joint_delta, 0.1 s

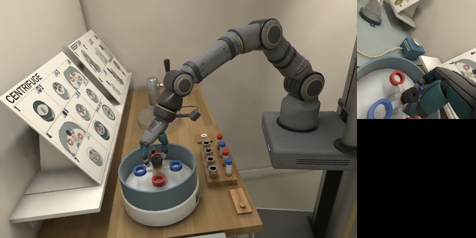R joints -25 36 15 74 -4 34 -8, 522 362 142, 0 0 -100, 71 71 0, 23, tips 12 14 104, 13 64 105, 6 37 62. Torso joints 530. Base. Camera 339 905 563, 17 -87 -47, -99 -15 -9

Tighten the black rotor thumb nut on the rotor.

R500499500498500504500499t500500500i500500500m500500500 B500500500
